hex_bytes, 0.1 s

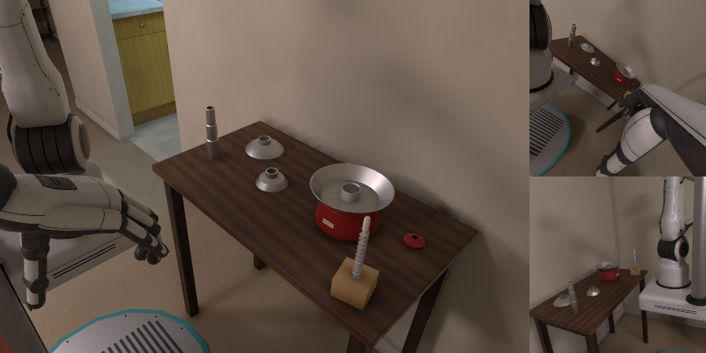R -242 434 397, 0 100 0, 73 0 68, 133, tips 21 -15 175, 28 148 177, 6 130 177, -18 138 174, -40 144 148. Camera 741, 0 57 82, 100 -1 0

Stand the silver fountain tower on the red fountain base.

8008008008008008004758008008007F37FF7F980F7646E680E7206608376646C0
